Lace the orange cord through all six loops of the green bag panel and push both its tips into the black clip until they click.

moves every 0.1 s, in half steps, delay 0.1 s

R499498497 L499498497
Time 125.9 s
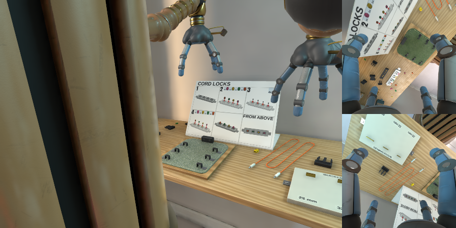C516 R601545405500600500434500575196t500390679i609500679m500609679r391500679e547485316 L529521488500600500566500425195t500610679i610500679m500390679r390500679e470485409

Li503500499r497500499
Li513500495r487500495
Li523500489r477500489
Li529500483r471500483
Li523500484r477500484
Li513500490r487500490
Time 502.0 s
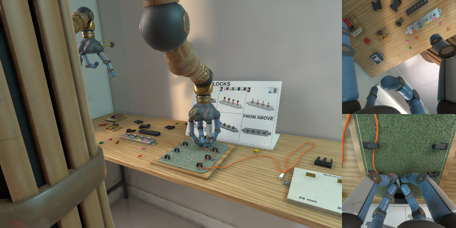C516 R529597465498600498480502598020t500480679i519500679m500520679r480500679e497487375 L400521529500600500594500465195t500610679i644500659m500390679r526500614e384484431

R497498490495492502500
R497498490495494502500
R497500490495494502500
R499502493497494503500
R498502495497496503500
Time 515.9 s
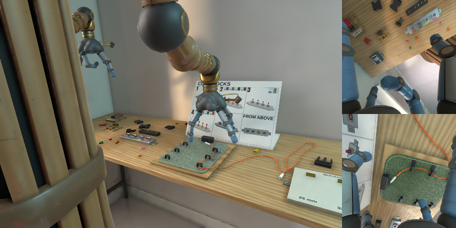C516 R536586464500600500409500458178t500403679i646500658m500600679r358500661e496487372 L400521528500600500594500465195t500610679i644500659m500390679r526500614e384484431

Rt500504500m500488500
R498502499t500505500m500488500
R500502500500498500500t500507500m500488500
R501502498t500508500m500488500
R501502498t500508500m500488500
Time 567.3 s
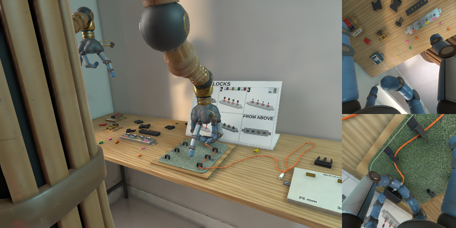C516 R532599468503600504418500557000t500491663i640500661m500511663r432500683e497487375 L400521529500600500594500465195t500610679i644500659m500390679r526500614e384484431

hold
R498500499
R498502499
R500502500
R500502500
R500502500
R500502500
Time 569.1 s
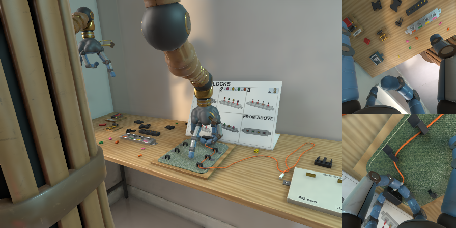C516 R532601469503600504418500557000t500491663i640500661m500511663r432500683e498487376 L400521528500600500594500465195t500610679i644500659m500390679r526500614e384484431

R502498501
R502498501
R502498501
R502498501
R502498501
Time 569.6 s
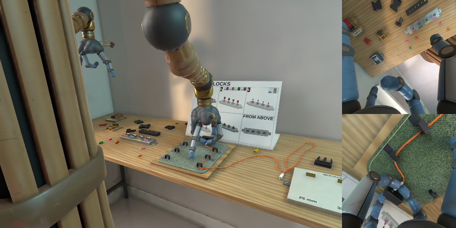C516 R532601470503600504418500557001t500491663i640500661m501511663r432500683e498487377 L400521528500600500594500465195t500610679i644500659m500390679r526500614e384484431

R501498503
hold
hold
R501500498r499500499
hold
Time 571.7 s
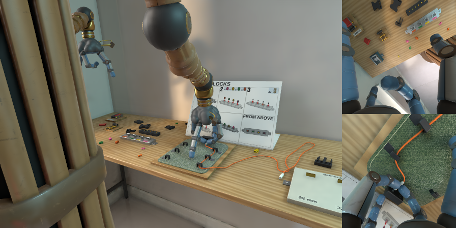C516 R532601470503600504418500557001t500491663i640500661m501511663r427500679e498487378 L400521529500600500594500465195t500610679i644500659m500390679r526500614e384484431

hold
R500498496
R499496493
R497494490
R497492490
R501492492
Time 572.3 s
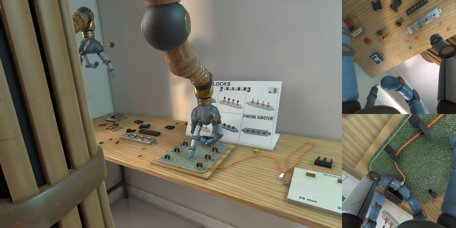C516 R532600469503600504418500557001t500491663i640500661m500511663r427500679e498487376 L400521529500600500594500465195t500610679i644500659m500390679r526500614e384484431

R502490494
R504488495
R504490495
R504490495
R504490495
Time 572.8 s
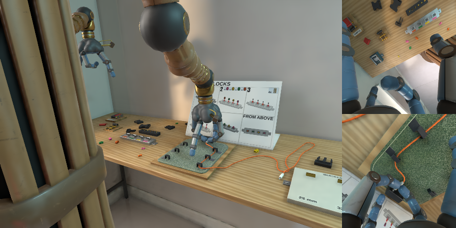C516 R533598468503600504418500557001t500491663i640500661m500511663r427500679e497487374 L400521529500600500594500465195t500610679i644500659m500390679r526500614e384484431

R505490493
R505490493
R505490493
R505492493
R505492493
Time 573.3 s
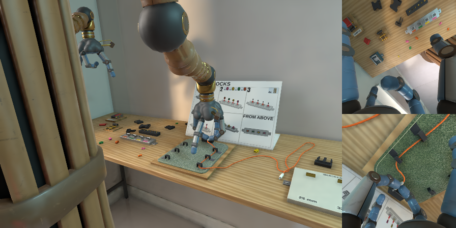C516 R534595467503600505418500557001t500491663i640500661m500511663r427500679e496487373 L400521529500600500594500465195t500610679i644500659m500390679r526500614e384484431

R507490494
R507490494
R504490495
R504492495
R503492493
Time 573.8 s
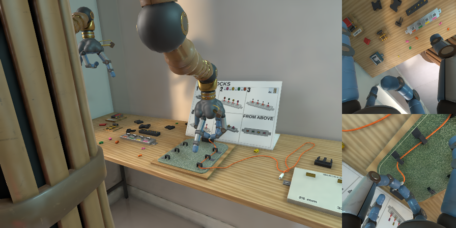C516 R536593466503600505418500557001t500491663i640500661m500511663r427500679e496487371 L400521529500600500594500465195t500610679i644500659m500390679r526500614e384484431

R500494489
R499496487
R497498486
R496500488
R496498490
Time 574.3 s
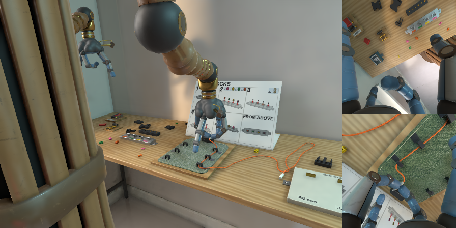C516 R535592463503600504418500557001t500491663i640500661m500511663r427500679e495488369 L400521528500600500594500465195t500610679i644500659m500390679r526500614e384484431

R496498490
R494498489
R494500489
R493500486
R494500489
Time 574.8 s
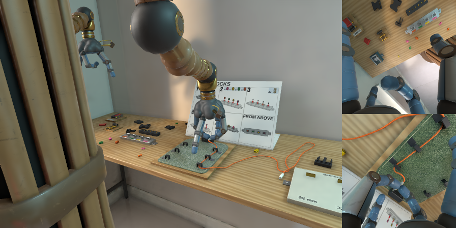C516 R534592460503600504418500557001t500491663i640500661m500511663r427500679e493488366 L400521529500600500594500465195t500610679i644500659m500390679r526500614e384484431

R497498492
hold
hold
hold
Ri505500497m500497498r439500487
Rt500503497i503500499m500494495r433500483
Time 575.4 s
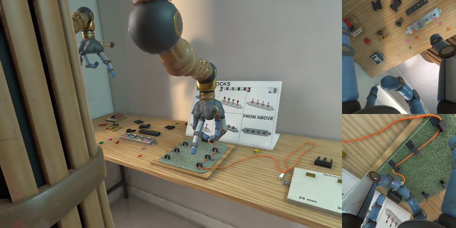C516 R533592459503600504418500557001t500491663i640500661m500511663r427500679e493488365 L400521529500600500594500465195t500610679i644500659m500390679r526500614e384484431

R499498497t500505496i499500502m500491494r454500488
Ri493500505r495500498
Ri492500506r507500505
Ri492500506r508500505
Ri492500505r508500504
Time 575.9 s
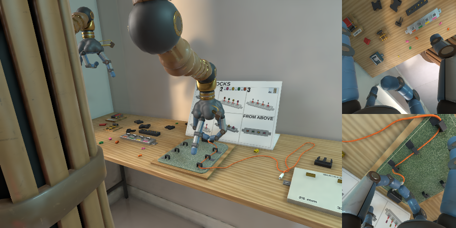C516 R533592459503600504418500557000t500491663i638500663m500510663r372500670e492488365 L400521528500600500594500465195t500610679i644500659m500390679r526500614e384484431

Ri492500505r509500504
Ri492500505r508500504
hold
Ri494500504
Ri494500504
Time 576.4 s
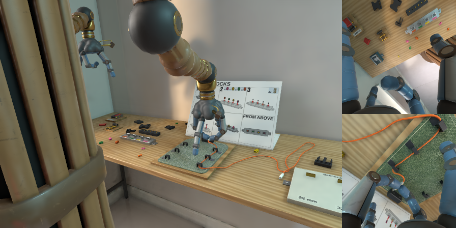C516 R533592459503600504418500557000t500491663i627500671m500510663r383500676e492488365 L400521529500600500594500465195t500610679i644500659m500390679r526500614e384484431

Rt500507495i494500503m500491493
Rt500509493i494500503m500487490
Ri494500503
Rm500486489
Rt500509492
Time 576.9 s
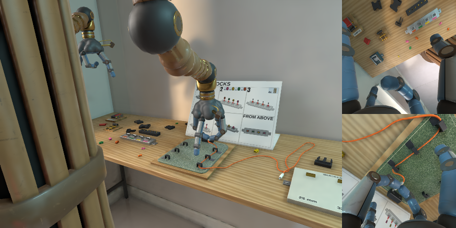C516 R533592459503600504418500557000t500491663i618500675m500510663r384500677e492488365 L400521529500600500594500465195t500610679i644500659m500390679r526500614e384484431

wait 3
Rr501500500
Rr509500504
hold
Rr509500503
Rr509500503
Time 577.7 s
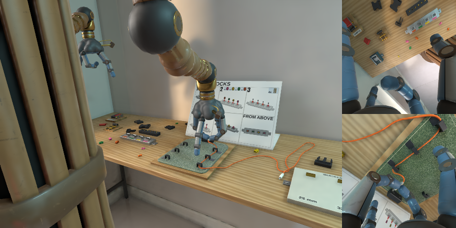C516 R533592459503600504418500557000t500491663i616500677m500510663r391500680e492488365 L400521529500600500594500465195t500610679i644500659m500390679r526500614e384484431

Rr509500503
Rr508500502
hold
hold
Ri504500497r504500501
Ri506500497
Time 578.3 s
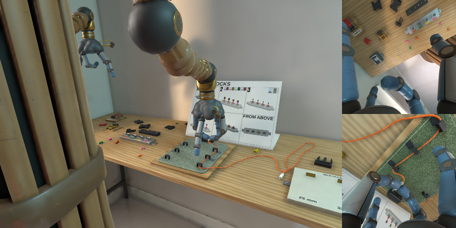C516 R533592459503600504418500557000t500491663i616500677m500510663r403500683e492488365 L400521529500600500594500465195t500610679i644500659m500390679r526500614e384484431

Ri507500496r504500500
Ri507500496
Ri506500496r502500500
Ri506500496r503500500
Ri507500496r504500500
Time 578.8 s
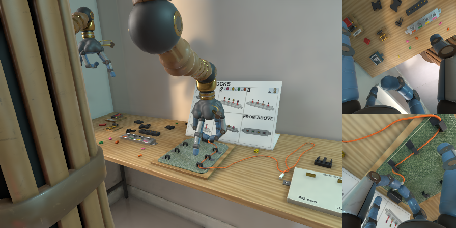C516 R533592459503600504418500557000t500491663i625500672m500510663r408500683e492488365 L400521529500600500594500465195t500610679i644500659m500390679r526500614e384484431

Ri507500496
hold
hold
Ri503500497r503500500
Ri503500497
Ri504500497r503500500
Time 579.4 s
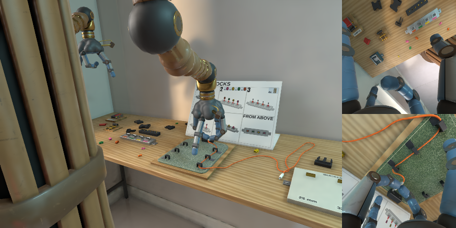C516 R533592459503600504418500557000t500491663i633500667m500510663r412500683e492488365 L400521529500600500594500465195t500610679i644500659m500390679r526500614e384484431

Ri505500496r503500500
Ri505500496r503500500
hold
Rr503500500
hold
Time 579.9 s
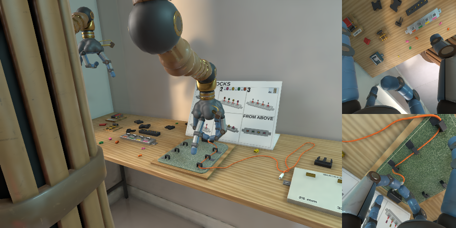C516 R533592459503600504418500557000t500491663i640500661m500510663r417500683e492488365 L400521529500600500594500465195t500610679i644500659m500390679r526500614e384484431

hold
Rr502500499
hold
Rr502500499
Rr503500499
Rr503500499
Rr503500499
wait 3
Rr504500499
hold
Rr504500499
Rr504500499
hold
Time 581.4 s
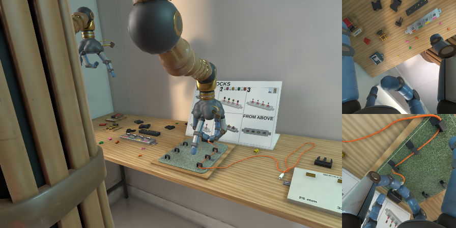C516 R533592459503600504418500557000t500491663i640500660m500510663r429500680e492488365 L400521529500600500594500465195t500610679i644500659m500390679r526500614e384484431

Rr503500499
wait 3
R500500500
R502500501
R503498503
R504498506
R505498509
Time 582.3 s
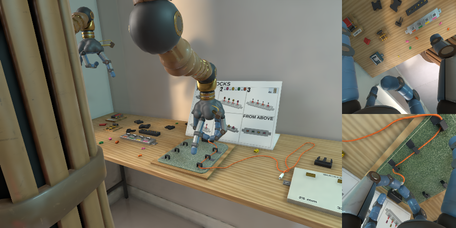C516 R534592460503600504418500557000t500491663i640500660m500510663r432500679e493488366 L400521529500600500594500465195t500610679i644500659m500390679r526500614e384484431

R505498509
R506498507
R504500506
R503500508
R503498510
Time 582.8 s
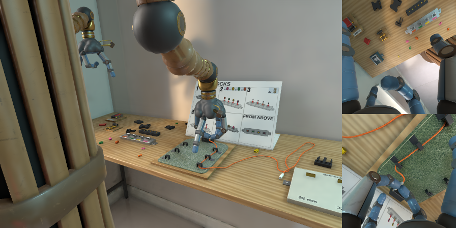C516 R535592462503600504418500557000t500491663i640500660m500510663r432500679e494488368 L400521529500600500594500465195t500610679i644500659m500390679r526500614e384484431

R503498510
R501500507
R500502506
R500504506
R498506506
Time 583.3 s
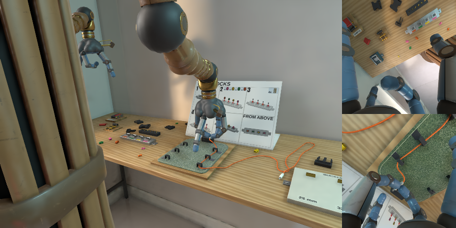C516 R536592465503600504418500557000t500491663i640500660m500510663r432500679e496487371 L400521529500600500594500465195t500610679i644500659m500390679r526500614e384484431

R494506504
R495506502
R495506502
R494508504
R492508503
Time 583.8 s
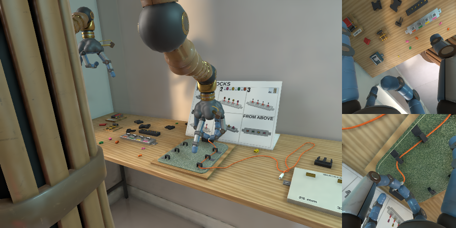C516 R535595467503600504418500557000t500491663i640500660m500510663r432500679e496487373 L400521529500600500594500465195t500610679i644500659m500390679r526500614e384484431

R493506501
R496506500
R495508502
R495508502
R495508502
